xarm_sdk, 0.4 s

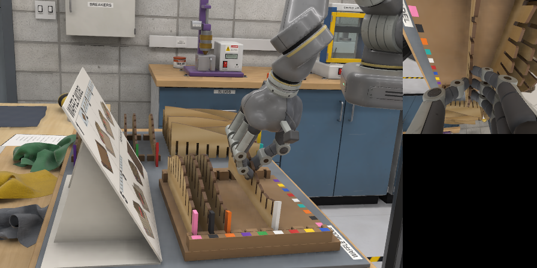R 357 440 126, 27 -31 -91, 88 45 11, 0, tips 0 -12 175, 30 10 178, 0 11 177, -30 11 177. Base. Camera 275 1353 428, 20 -94 -27, -98 -21 5
arm.set_servo_cartesian([357.2, 440.1, 125.7, 173.1, 23.5, 114.4])
arm.set_gripper_position(0)
arm.move_thumb(0.0, -11.6, 175.0)
arm.move_index(30.3, 10.4, 177.7)
arm.move_middle(0.0, 10.6, 177.4)
arm.move_ring(-30.3, 10.8, 177.1)
base.move(0.0, 0.0, 0.0)

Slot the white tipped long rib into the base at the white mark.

arm.set_servo_cartesian([357.7, 438.4, 117.2, 172.9, 20.6, 114.3])
arm.move_thumb(0.0, 13.5, 162.0)
arm.move_index(30.3, -4.2, 170.7)
arm.move_middle(0.0, -4.3, 170.4)
arm.move_ring(-30.3, -3.4, 170.8)
